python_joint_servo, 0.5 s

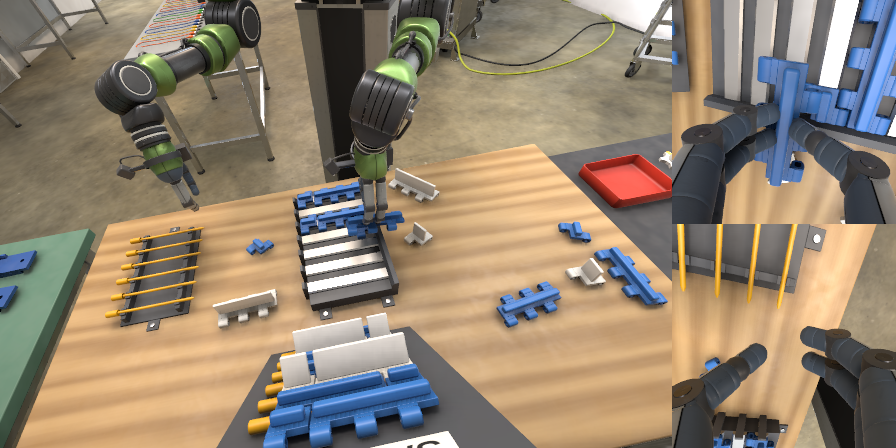R joints 0 -6 105 26 -74 131, 458 -182 122, -6 -7 -100, -68 -73 9, 27, tips 0 -22 145, 12 21 146, -12 21 146. L joints 0 -14 110 16 -112 33, 384 206 106, 31 9 -95, -81 -50 -31, 6, tips 0 12 145, 12 -11 147, -12 -12 147. Torso joints 793. Base. Camera 778 328 576, -57 -29 -77, -35 93 -10
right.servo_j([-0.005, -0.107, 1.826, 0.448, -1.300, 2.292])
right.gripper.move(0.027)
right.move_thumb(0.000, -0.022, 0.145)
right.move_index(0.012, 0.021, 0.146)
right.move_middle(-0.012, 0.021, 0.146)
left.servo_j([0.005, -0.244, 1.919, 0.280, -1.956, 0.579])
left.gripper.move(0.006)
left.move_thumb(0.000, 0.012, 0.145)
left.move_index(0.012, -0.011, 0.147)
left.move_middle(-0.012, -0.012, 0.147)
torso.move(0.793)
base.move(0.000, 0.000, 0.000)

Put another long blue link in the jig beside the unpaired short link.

right.servo_j([-0.005, -0.108, 1.827, 0.448, -1.300, 2.292])
right.gripper.move(0.026)
left.servo_j([-0.249, -0.030, 1.637, 0.428, -1.952, 0.911])
left.gripper.move(0.000)
left.move_thumb(0.000, -0.009, 0.134)
left.move_index(0.012, 0.008, 0.138)
left.move_middle(-0.012, 0.007, 0.139)
